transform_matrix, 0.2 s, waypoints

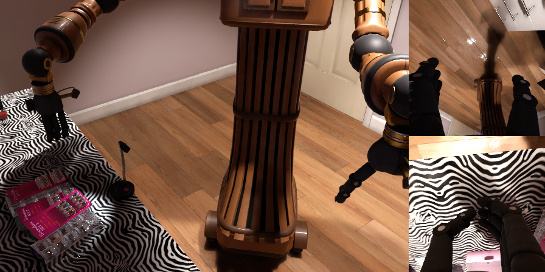R 400 -628 60, 2 2 -100, 71 70 3, 3, tips 0 -10 144, 23 9 146, 0 10 147, -23 9 146. L 699 236 188, 0 0 -100, 0 -100 0, 126, tips 0 76 145, 23 -74 147, 0 -74 147, -23 -74 147. Camera 1347 -6 744, -82 -14 -56, -16 99 -1
right matrix: -0.704 0.710 0.019 0.400 0.710 0.704 0.018 -0.628 0.000 0.026 -1.000 0.060; gripper: 0.003; thumb: 0.000 -0.010 0.144; index: 0.023 0.009 0.146; middle: 0.000 0.010 0.147; ring: -0.023 0.009 0.146
left matrix: 1.000 0.000 0.000 0.699 0.000 -1.000 0.000 0.236 0.000 0.000 -1.000 0.188; gripper: 0.126; thumb: 0.000 0.076 0.145; index: 0.023 -0.074 0.147; middle: 0.000 -0.074 0.147; ring: -0.023 -0.074 0.147

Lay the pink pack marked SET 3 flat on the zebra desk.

right matrix: -0.704 0.710 0.018 0.424 0.711 0.703 0.017 -0.622 0.000 0.025 -1.000 0.071; gripper: 0.018; thumb: 0.000 -0.019 0.145; index: 0.023 0.017 0.146; middle: 0.000 0.017 0.147; ring: -0.023 0.017 0.146
